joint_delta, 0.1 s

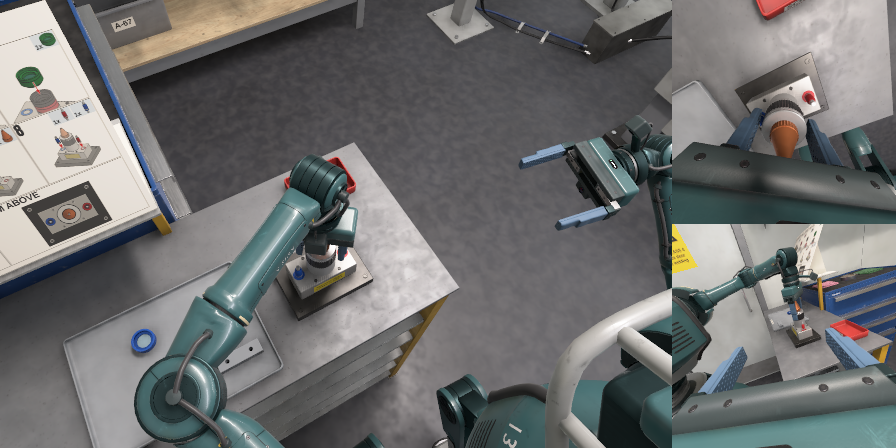R joints 6 44 27 117 -53 83 -44, 365 -256 215, 23 97 -10, 97 -23 -2, 110. L joints 99 25 -90 87 -82 94 24, 494 84 117, 0 -1 -100, -62 -78 0, 61. Torso joints 338. Base. Camera 190 246 845, 40 -25 -88, -50 -87 2

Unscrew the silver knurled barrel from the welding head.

L498499504500496504207500 B500500500
